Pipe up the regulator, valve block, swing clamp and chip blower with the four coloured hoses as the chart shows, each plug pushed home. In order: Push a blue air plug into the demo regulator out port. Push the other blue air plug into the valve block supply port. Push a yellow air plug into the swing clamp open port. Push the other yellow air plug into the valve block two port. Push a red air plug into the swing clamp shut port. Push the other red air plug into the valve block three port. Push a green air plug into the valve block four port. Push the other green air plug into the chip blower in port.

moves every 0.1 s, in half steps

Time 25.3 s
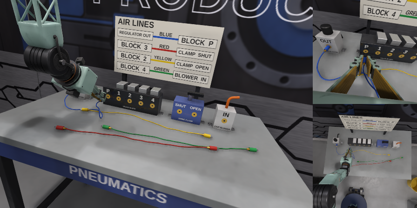C523 R442578442520560578597500475014e420413352

hold
hold
hold
R503498514500498500500
R505498528
R508500529
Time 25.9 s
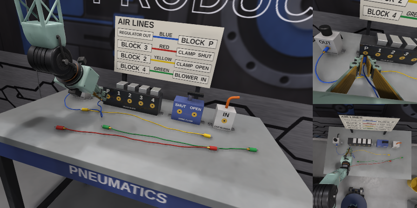C523 R442578445519560578597500476014e421413352

R506500523
R505498517
R503500514
R503500514
R503500514
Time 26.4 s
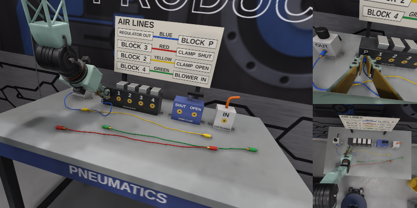C523 R444578450519560578597500476014e421414353

R505500513
R505500517
R506500519
R506500521
hold
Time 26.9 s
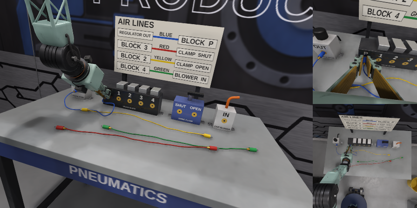C523 R444578452519562576597500476014e421414352

R503498514
hold
hold
R501498506
R500498498
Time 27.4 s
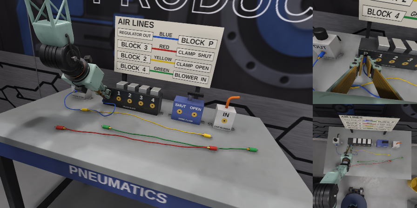C523 R444578452519561577597500476014e421414352

R499498496
hold
hold
R499498496498500500513
R499498496500500500500
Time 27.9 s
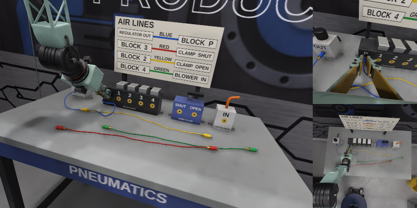C523 R444578452519560577597500476014e421414353

hold
hold
hold
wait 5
R498502500
hold
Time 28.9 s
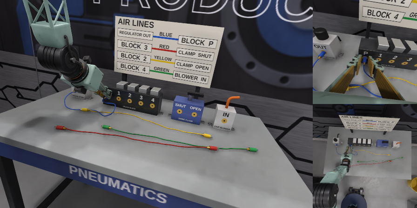C523 R444578452519560578597500476027e421414353

hold
hold
R497480482
R500464465500502500500
R517460460500512500500
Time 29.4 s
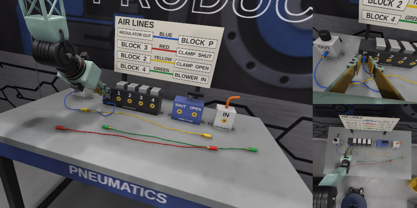C523 R444573446521560577597500474027e421410350

R542472464498524500500
R568482463498532500500
R591488462498538498500
R602496467498540498500
R602500467498540498500
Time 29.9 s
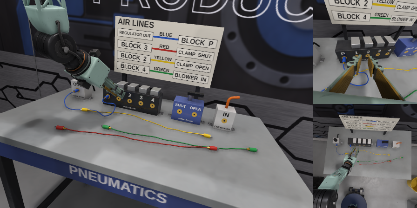C523 R466569437542561567585501447027e422405346

R603500464498542498500
R602502467498542498500
R602500468498542498500
R604500466498542498500
R602500467498540498500
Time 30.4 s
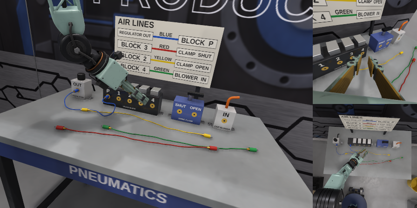C523 R493570427561563548561502420027e429406346

R602500467498540498500
R604500466498542498500
R602500468498542498500
R600504467498540498500
R602508467498540498500
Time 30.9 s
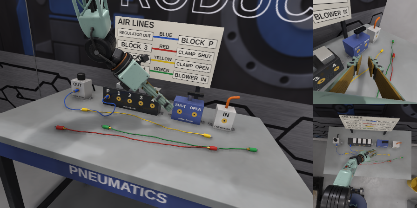C523 R521570418573564522528501404027e439411346

R602516467498540498500
R602524467498540498500
R602528467500538498500
R600530469500538498500
R592528470500536498500
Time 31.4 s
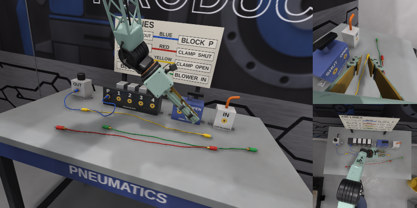C523 R548577409576565494492500400027e453426349

R577526475502534498500
R554518482502526498500
R533512490500516498500
R515504495
R506502499502502498500
